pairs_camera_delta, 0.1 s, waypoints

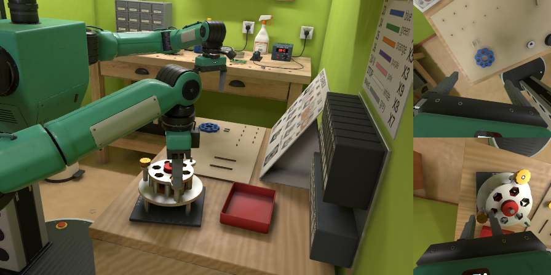R -65 87 742, -5 91 41, -13 -41 90, 31. L 9 -179 1256, -6 91 41, -79 20 -58, 110. Camera 503, 6 -91 -41

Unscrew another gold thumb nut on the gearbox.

R: position x=+0 y=+0 z=+1 rotation rx=+0.2 ry=-0.7 rz=+0.1 grip=-4 | L: position x=+0 y=+0 z=+1
